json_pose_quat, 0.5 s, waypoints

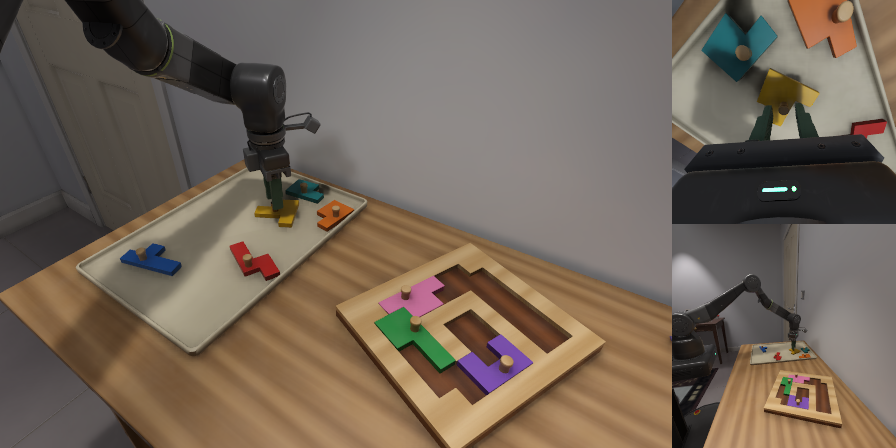R 726 43 47, 0 0 -100, -63 -78 0, 32. Base. Camera 151 -397 513, 71 37 -60, 45 -89 -2
{"arm": {"position": [0.726, 0.043, 0.047], "rotation": [0.000, 0.942, -0.334, -0.001], "gripper": 0.032}, "base": [0.000, 0.000, 0.000]}

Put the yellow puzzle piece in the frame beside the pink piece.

{"arm": {"position": [0.725, 0.042, 0.035], "rotation": [0.000, 0.942, -0.335, 0.000]}}
